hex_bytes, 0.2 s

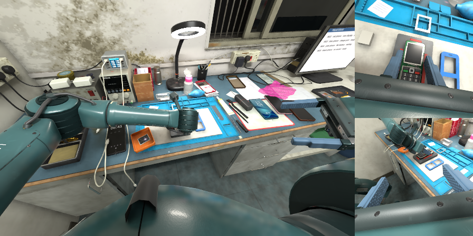R 300 238 226, -89 34 30, 28 -12 95, 110. L 1 401 403, -13 68 72, 98 -1 19, 44. Camera 450, 0 70 71, 100 0 0

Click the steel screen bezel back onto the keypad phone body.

8008008008008008000008C78188338008008008E3
